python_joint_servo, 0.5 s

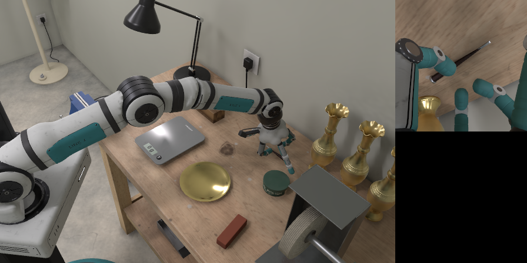R joints -31 67 48 5 47 -16, 739 428 44, 22 21 -95, 68 66 31, 30, tips 0 -23 132, 111 -36 131, 13 19 133, -13 19 133, -111 -36 131. Torso joints 735. Camera 574 -495 986, -8 72 -69, 99 11 0
arm.servo_j([-0.540, 1.176, 0.832, 0.090, 0.828, -0.282])
arm.gripper.move(0.030)
arm.move_thumb(0.000, -0.023, 0.132)
arm.move_index(0.111, -0.036, 0.131)
arm.move_middle(0.013, 0.019, 0.133)
arm.move_ring(-0.013, 0.019, 0.133)
arm.move_little(-0.111, -0.036, 0.131)
torso.move(0.735)

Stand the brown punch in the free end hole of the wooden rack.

arm.servo_j([-0.534, 1.186, 0.823, 0.090, 0.822, -0.269])
arm.move_index(0.114, -0.037, 0.128)
arm.move_little(-0.114, -0.037, 0.128)
